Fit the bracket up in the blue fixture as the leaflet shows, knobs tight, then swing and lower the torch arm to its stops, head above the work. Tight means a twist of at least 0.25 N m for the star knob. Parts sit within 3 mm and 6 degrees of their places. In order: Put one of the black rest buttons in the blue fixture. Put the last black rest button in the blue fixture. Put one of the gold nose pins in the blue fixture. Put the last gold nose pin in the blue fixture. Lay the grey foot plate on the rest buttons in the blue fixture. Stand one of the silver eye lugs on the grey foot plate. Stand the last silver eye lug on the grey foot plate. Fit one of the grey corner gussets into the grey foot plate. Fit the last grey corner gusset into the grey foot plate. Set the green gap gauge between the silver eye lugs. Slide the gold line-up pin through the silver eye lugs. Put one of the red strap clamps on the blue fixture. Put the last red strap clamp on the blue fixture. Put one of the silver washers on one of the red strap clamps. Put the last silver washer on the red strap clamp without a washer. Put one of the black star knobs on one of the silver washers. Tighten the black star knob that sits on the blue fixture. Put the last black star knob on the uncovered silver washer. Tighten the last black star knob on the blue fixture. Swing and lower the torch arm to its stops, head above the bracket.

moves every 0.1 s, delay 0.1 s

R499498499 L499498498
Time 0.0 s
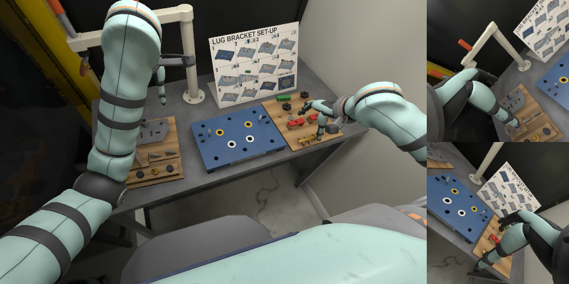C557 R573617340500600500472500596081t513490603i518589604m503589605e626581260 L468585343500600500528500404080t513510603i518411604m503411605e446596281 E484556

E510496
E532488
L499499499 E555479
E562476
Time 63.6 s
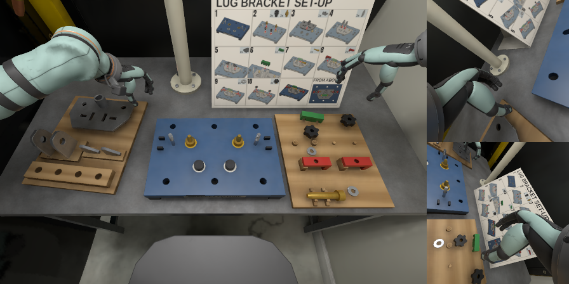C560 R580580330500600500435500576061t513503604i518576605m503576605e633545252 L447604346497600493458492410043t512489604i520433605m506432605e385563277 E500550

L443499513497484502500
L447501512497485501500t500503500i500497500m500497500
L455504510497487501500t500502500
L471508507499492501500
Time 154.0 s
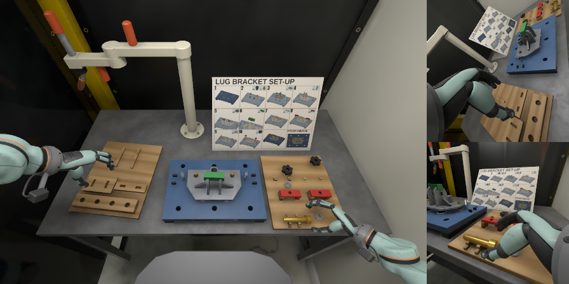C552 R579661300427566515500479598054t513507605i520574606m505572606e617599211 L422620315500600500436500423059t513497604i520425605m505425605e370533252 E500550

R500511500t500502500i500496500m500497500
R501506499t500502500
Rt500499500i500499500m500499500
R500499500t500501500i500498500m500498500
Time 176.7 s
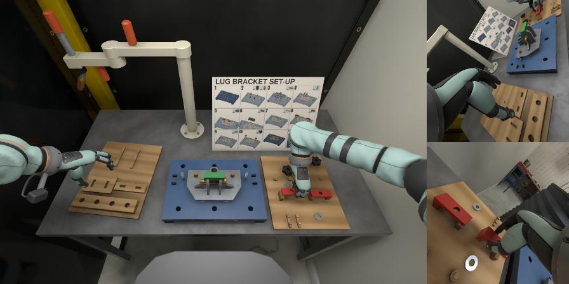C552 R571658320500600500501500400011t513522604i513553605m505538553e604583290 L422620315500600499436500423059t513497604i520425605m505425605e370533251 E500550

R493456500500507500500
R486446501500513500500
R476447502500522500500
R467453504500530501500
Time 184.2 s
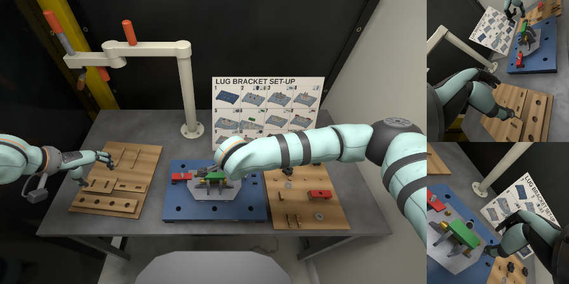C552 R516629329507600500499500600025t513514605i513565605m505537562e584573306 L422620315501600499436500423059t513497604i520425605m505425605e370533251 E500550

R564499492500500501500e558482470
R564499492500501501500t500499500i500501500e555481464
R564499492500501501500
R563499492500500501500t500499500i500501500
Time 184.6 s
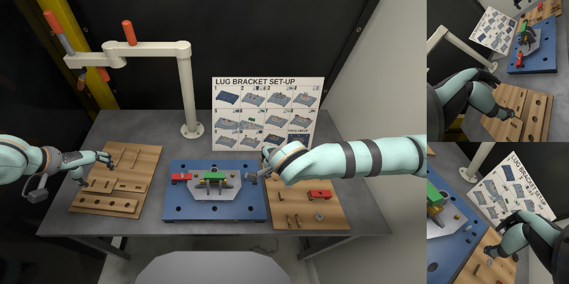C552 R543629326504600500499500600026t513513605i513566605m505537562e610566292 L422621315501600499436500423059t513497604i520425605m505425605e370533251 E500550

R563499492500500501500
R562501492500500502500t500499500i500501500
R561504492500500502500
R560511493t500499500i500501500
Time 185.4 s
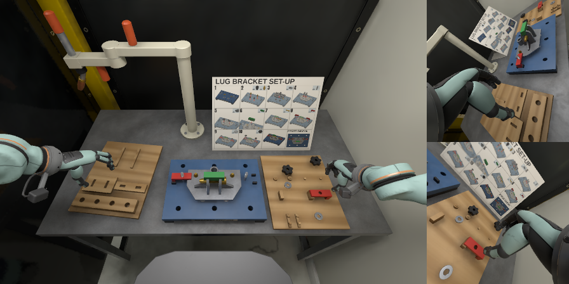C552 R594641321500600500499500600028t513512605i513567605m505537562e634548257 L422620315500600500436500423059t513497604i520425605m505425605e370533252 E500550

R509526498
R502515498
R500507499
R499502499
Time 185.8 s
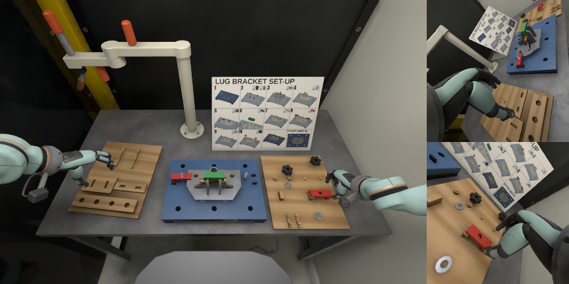C552 R597652320500600500499500600028t513512605i513567605m505537562e633556257 L422620315500600499436500423059t513497604i520425605m505425605e369533252 E500550

hold
hold
hold
hold
R499506501
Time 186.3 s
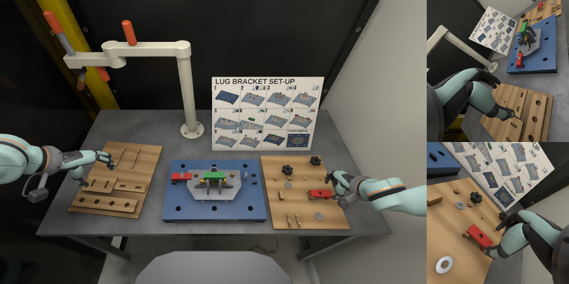C552 R597652320500600500499500600028t513512605i513567605m505537562e633557258 L422620315500600499436500423059t513497604i520425605m505425605e370533252 E500550

R499513502
R499515501
R499515500
R500513499
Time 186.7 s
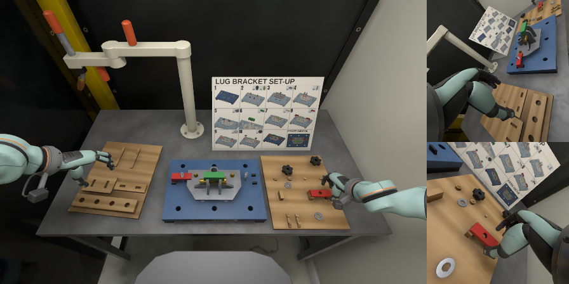C552 R597659321500600500499500600028t513512605i513567605m505537562e632561259 L422620315500600499436500423059t513497604i520425605m505425605e370533252 E500550

R500509499
R499504498
R500500499
R500499499500501500500
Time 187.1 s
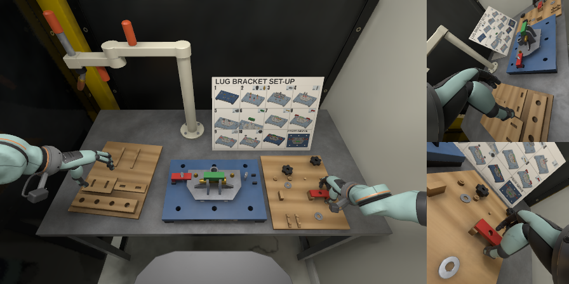C552 R597662321500600500499500600028t513512605i513567605m505537562e632565259 L422620315500600499436500423059t513497604i520425605m505425605e369533252 E500550

Rt500503500i500497500
Rt500509500i500492500
Rt500512500i500488500
Rt500512500i500488500
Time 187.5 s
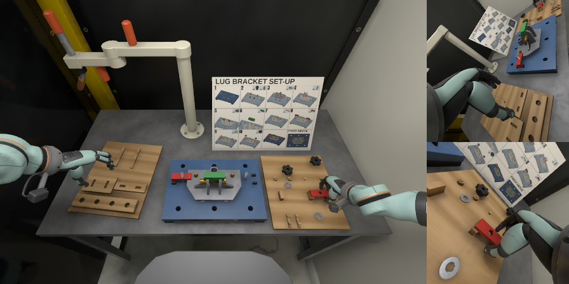C552 R597663321500600500500500600022t513516605i513563605m505537562e632566259 L422620315500600499436500423059t513497604i520425605m505425605e370533252 E500550

Rt500511500i500489500
Rt501503499i501496499
Rt501507497i502492497m500500498
Rt501512495i502486495m500500497
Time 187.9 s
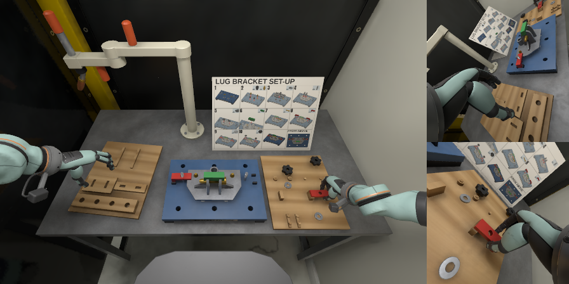C552 R597662321500600500500500600011t513523605i513556606m505537562e632565259 L422620315500600499436500423059t513497604i520425605m505425605e370533252 E500550

Rt501513496i502487496
Rt501514496i502486496m500500497
Rm500500497
hold
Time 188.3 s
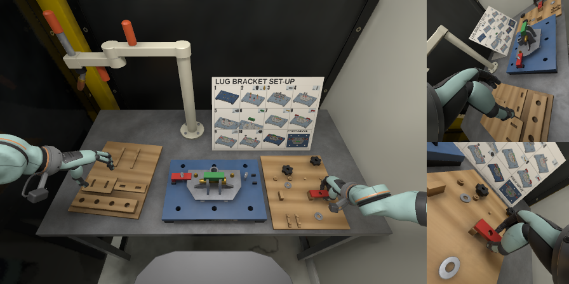C552 R597663321500600500500500600010t513523604i513555605m506537559e632566259 L422620315500600499436500423059t513497604i520425605m505425605e369533252 E500550

R500497500m500500497
R500495500
R500493499
R500490499m500500498
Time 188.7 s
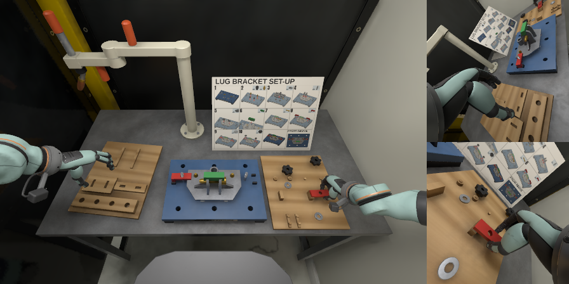C552 R597662321500600500500500600010t513523604i513554605m506537556e632565259 L422620315500600499436500423059t513497604i520425605m505425605e369533252 E500550

R500489499e501491501
R500490499e501491501
R499493499m500501498e500495502
hold
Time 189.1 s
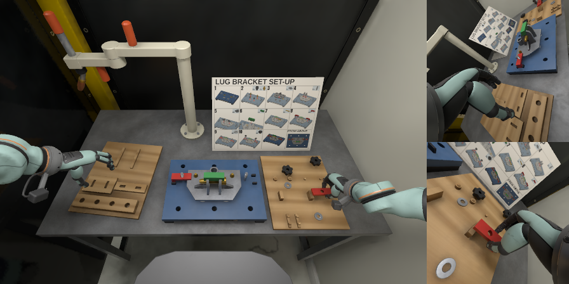C552 R597658321500600500500500600010t513523604i513554605m506537554e632562259 L422621315500600499436500423059t513497604i520425605m505425605e369533252 E500550

R500497499
hold
hold
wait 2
R499499500
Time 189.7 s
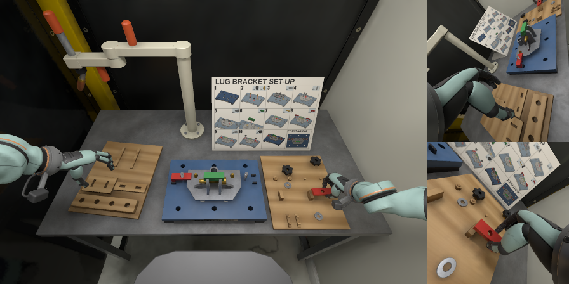C552 R597658321500600500500500600011t513523604i513554605m506538553e632561259 L422620315500600499436500423059t513497604i520425605m505425605e369533252 E500550

hold
hold
hold
R498485499
R493472500
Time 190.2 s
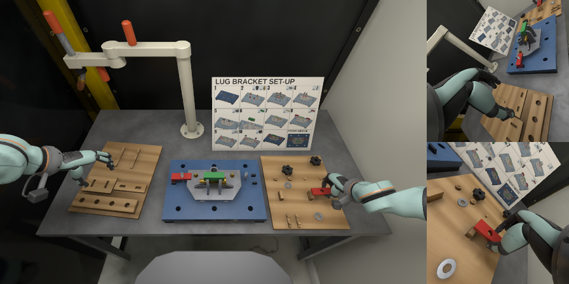C552 R597658321500600500500500600011t513523604i513554605m506538553e632561260 L422620315500600499436500423059t513497604i520425605m505425605e369533252 E500550

R479466503
R464465507
R451473509
R443485511
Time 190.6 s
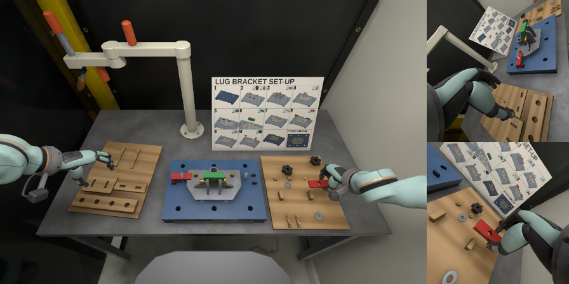C552 R587645323500600500500500600011t513523604i513554605m506538553e632555261 L422620315500600500436500423059t513497604i520425605m505425605e369533252 E500550

R441493512500501500500e479525538
R440497512e473527541
R440498511e468528539
R441498510e463527537
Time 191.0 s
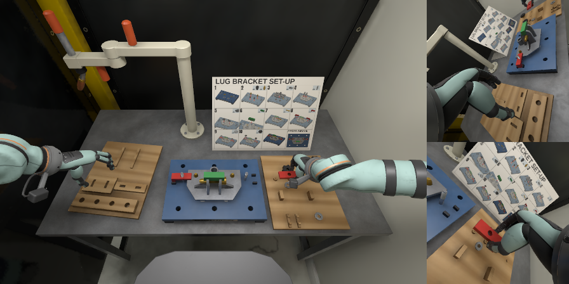C552 R562641328500600500501500600011t513523604i513554605m506538553e623565277 L422620315500600499436500423059t513497604i520425605m505425605e370533252 E500550

R445500510e461524533
R452503509t502514496e463521527
R467505506e472516516
R483508502e484512507
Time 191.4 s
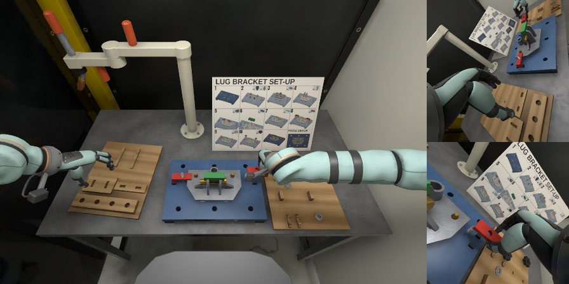C552 R538643333500600500501500600011t513523604i513554605m506538553e607576291 L422620315500600499436500423059t513497604i520425605m505425605e370533251 E500550

R494506500e492507502
R499503499e497504501
R501500499e499501500
hold
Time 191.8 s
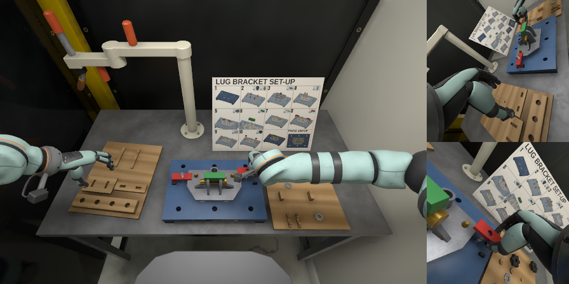C552 R533646334500600500501500600011t513523604i513554605m506538553e602580293 L422620315501600499436500423059t513497604i520425605m505425605e370533251 E500550

hold
hold
hold
hold
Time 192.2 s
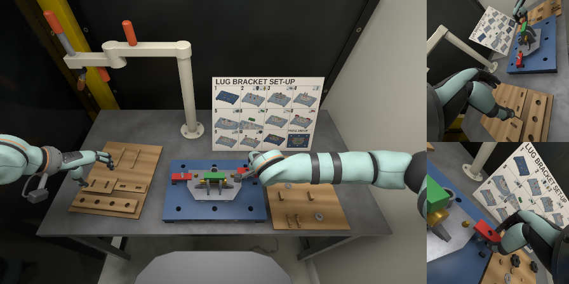C552 R533646334500600500501500600011t513523604i513554605m506538553e602580293 L422621315501600499436500423059t513497604i520425605m505425605e370533251 E500550

R502498499
hold
hold
R501498499
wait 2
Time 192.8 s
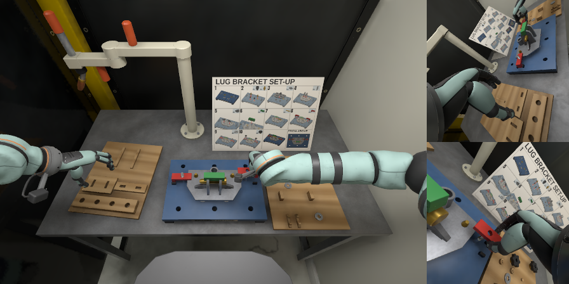C552 R533646334500600500501500600011t513523604i513554605m506538553e603580293 L422621315501600499436500423059t513497604i520425605m505425605e370533251 E500550

R501499499
R501501498
R501505498
R501509499
R500511499501499500500
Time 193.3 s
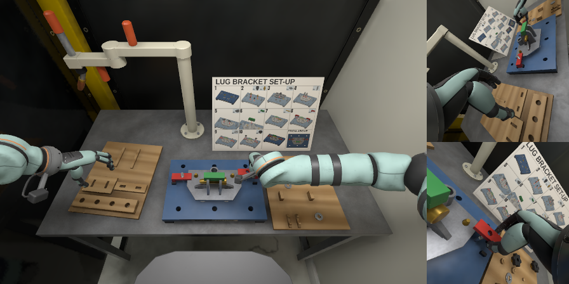C552 R533648334500600500501500600011t513523604i513554605m506538553e603581292 L422621315501600499436500423059t513497604i520425605m505425605e370533251 E500550

R500511499
R501510499
R501509499
R501506499
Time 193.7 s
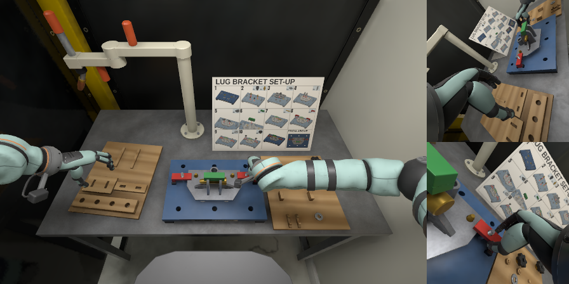C552 R533654334500600501500499600011t513523604i513554605m506538553e601584291 L422621315501600499436500423059t513497604i520425605m505425605e370533251 E500550

R501503499
hold
hold
hold
Rt502511497i501490497
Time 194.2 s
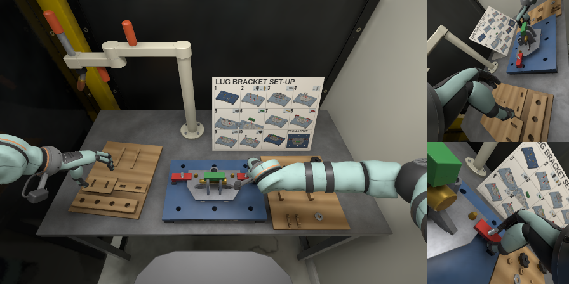C552 R533656334500600501500499600011t513523604i513554605m506538553e601585291 L422621315501600499436500423059t513497604i520425605m505425605e370533251 E500550

Rt500504499i500497499
Rt500499500i500501500
Ri500501500
Rt500498500i501501500
R501498499t500498500i500502500
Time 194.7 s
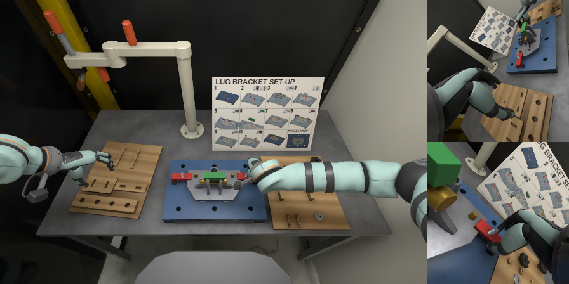C552 R533655334500600501500499600014t513521604i513557605m506538553e601585291 L422621315501600499436500423059t513497604i520425605m505425605e370533252 E500550

Rt500496500i500504500
hold
Ri500503500m500499504
Rm500498506
Rm500499507
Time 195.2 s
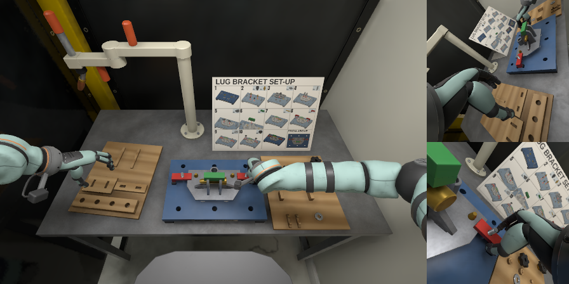C552 R533655334500600501500499600019t513518604i513561605m506537554e601585291 L422621315501600499436500423059t513497604i520425605m505425605e370533252 E500550

Rm500500505
Rm500501504
hold
hold
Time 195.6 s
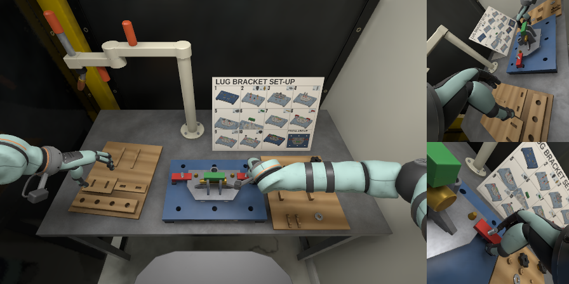C552 R533655334500600501500499600019t513517604i513561605m506537561e601585291 L422621315501600499436500423059t513497604i520425605m505425605e370533252 E500550

R500498499t499497500i499503500
Rm500500501
hold
Rt500499500i500501500
R501497499
R501493499e501494503
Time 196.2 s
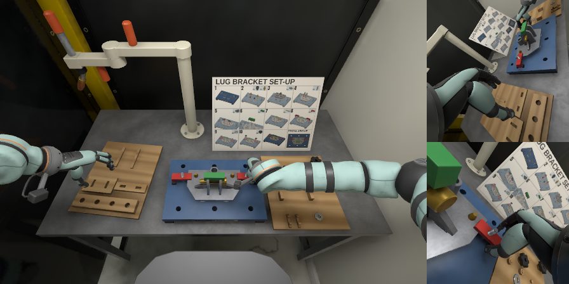C552 R533655334500600501500499600023t512515604i512564605m506537562e601585291 L422621315501600499436500423059t513497604i520425605m505425605e370533252 E500550

R501488499
R501482499
R507482499499494501500
R518486498499482502500
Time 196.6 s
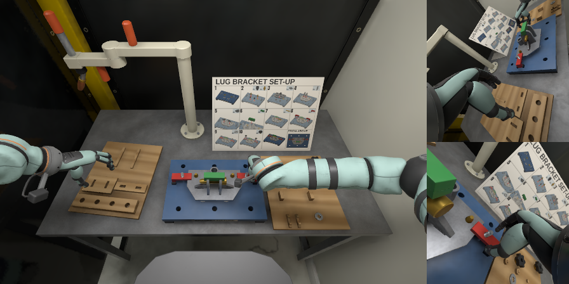C552 R533650334500600501500499600023t513515604i513564605m506537562e602582292 L422621315501600499436500423059t513497604i520425605m505425605e370533252 E500550

R526491497499472503500
R530496497499468504500e530463486
R532498497498467504500
R531499496497466504500
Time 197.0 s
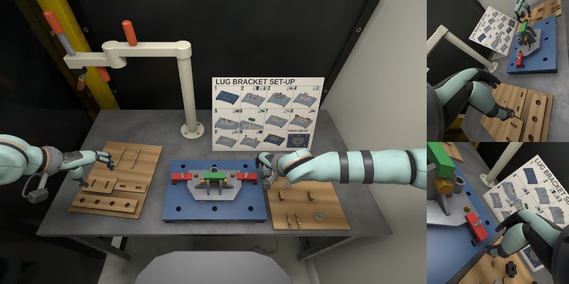C552 R542647333496600499464500593023t513515604i513564605m506537562e614569287 L422621315501600500436500423059t513497604i520425605m505425605e370533252 E500550

R528499497497467504500
R526498499498471504500
R527497501498473503500e459447537
R530499502498471501500e460466531
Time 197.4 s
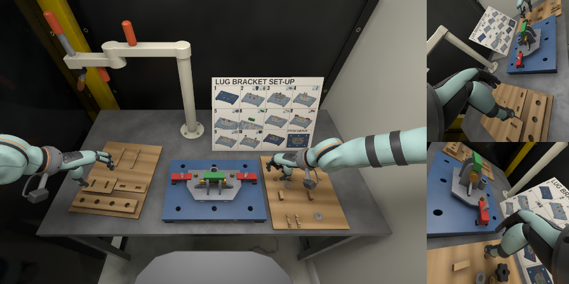C552 R554647332493599493424499565023t513515604i513564605m506537562e613549292 L422621315500600500436500423059t513497604i520425605m505425605e369533252 E500550

R531505499496468500500e471493521
R529517497495470500500e481519515
R524528496496476499500e489534509
R514526497498486499500e496533503
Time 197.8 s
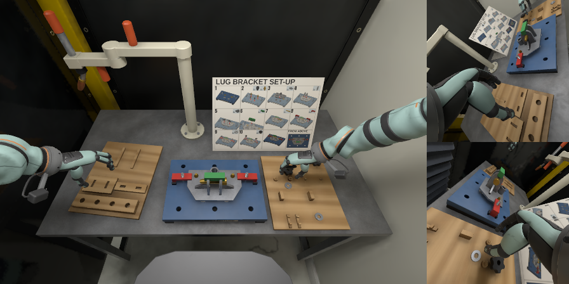C552 R567651332495599486403499526023t513515604i513564605m506537562e602544301 L422621315501600499436500423059t513497604i520425605m505425605e370533251 E500550

R506518498499494500500e499524500
R502510499e500515499
R500505499e500508499
Re501504499
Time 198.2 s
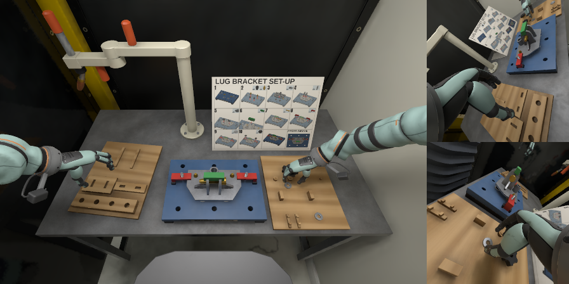C552 R571660331497599483401499512023t513515604i513564605m506537562e601555301 L422620315500600499436500423059t513497604i520425605m505425605e369533251 E500550

hold
hold
hold
Rt500499500i500501500
Rt500493501i500508501
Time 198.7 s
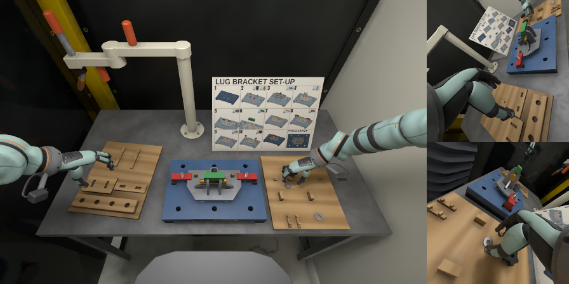C552 R571661331498599484401500512023t513515604i513564605m506537562e601556301 L422621315500600499436500423059t513497604i520425605m505425605e370533251 E500550

Rt500485502i500516501
Rt500482501i500522499
Rt500482498
Rt500487497i500510497
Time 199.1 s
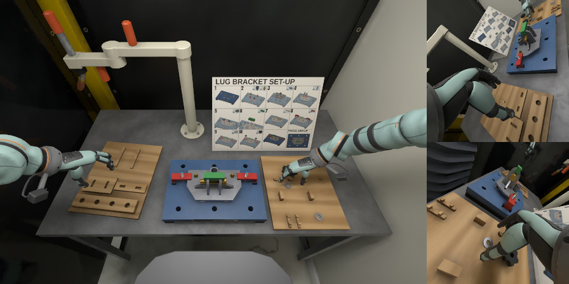C552 R571661331498599484401500513048t513500606i512582606m506537562e601556301 L422621315501600499436500423059t513497604i520425605m505425605e370533251 E500550

Rt500492498
hold
hold
hold
hold
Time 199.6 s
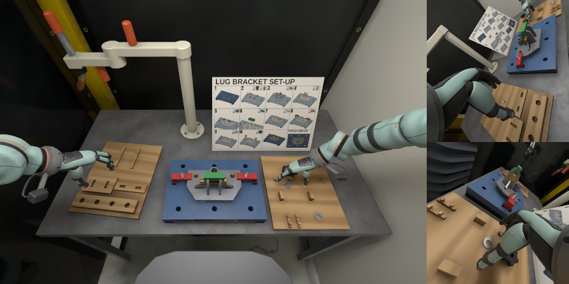C552 R571661331498599484401500513061t512490603i512589603m506537562e601556301 L422621315500600499436500423059t513497604i520425605m505425605e370533251 E500550

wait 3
R500503499t500503501i500494502
R500506499t500507501i500491500
R500507499t500510498i500490497e500511499
R500508499499500499500t500512493i500491493e500512498
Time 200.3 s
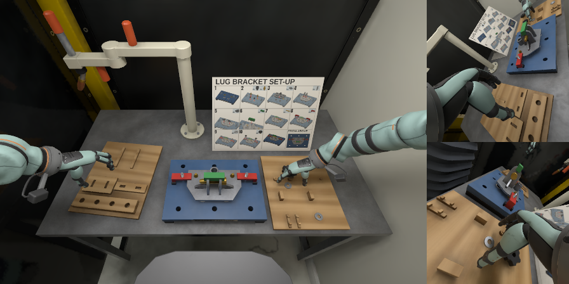C552 R571663331498599484401500512053t513494604i512581605m506537562e601558301 L422621315501600499436500423059t513497604i520425605m505425605e370533251 E500550

R500509499t500512488i500490488e499512498
R500509499t500510488i500489490e499513498
R500511499t501511492i501490494e500515497
R501513499t500502498i501500500e499518497
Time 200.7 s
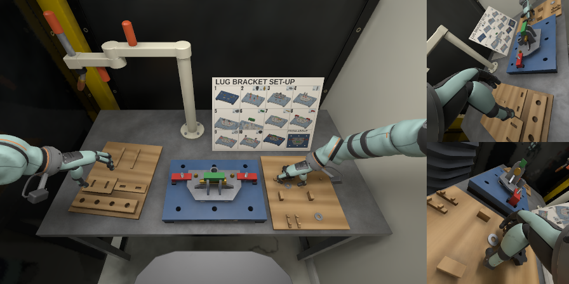C552 R570667331498598482401501512032t513509593i513568593m506537562e601563300 L422621315500600499436500423059t513497604i520425605m505425605e370533251 E500550

R501512499t500499499i500501499
R500508499t500503499i500498499
Ri500496499
R501505498t500506499i501493499m500500497
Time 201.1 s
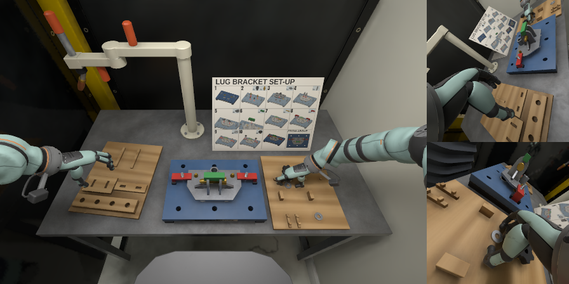C552 R571671332499599483401501513028t514511591i513566591m506537562e600568300 L422621315501600500436500423059t513497604i520425605m505425605e370533252 E500550

Rt500506499
hold
Rt499506500i500497500m500500497
Rt499505500i500498500
